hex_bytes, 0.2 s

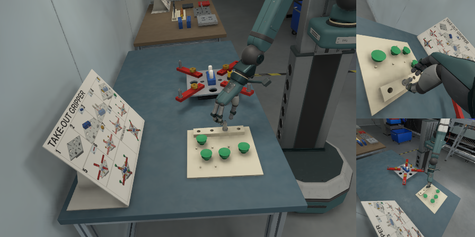R 113 568 740, -6 100 -3, -86 -7 -50, 34, tips 15 22 125, 24 71 126, 7 72 125. Base. Camera 642, -7 59 80, 99 11 0

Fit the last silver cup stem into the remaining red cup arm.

7FE7EF8C97F38017FDBC98018198008007E48018007E3800800800800
